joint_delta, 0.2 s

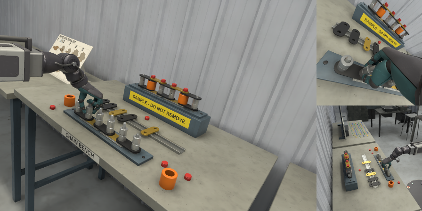R joints -4 89 23 -11 -54 18, 662 35 907, 0 0 -100, 98 -17 0, 20, tips 15 26 122, 24 61 123, 6 62 123, -8 28 64, -17 31 56. Torso joints 617. Base. Camera 178 -720 1311, 73 59 -35, 68 -71 21

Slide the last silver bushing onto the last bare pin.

R500502500501498499486t500505498i500497500m500497499r500500499l501500501 B500500500
